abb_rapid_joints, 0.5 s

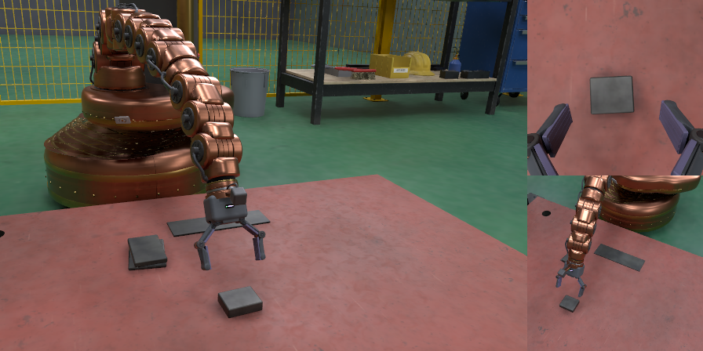R joints -45 30 -6 7 -8 12 15, 564 659 160, 34 36 -87, 73 -68 0, 96. Torso joints 32. Camera 1266 989 618, -88 -35 -34, -38 92 4
MoveAbsJ [-45.3,29.8,-5.5,6.5,-8.2,11.7,14.8], vmax, fine, tool0;
g_MoveTo 96.0;
Set_torso [32.5];

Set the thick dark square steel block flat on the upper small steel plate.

MoveAbsJ [-45.6,29.4,-5.3,6.8,-7.7,11.7,14.4], vmax, fine, tool0;
Set_torso [4.0];
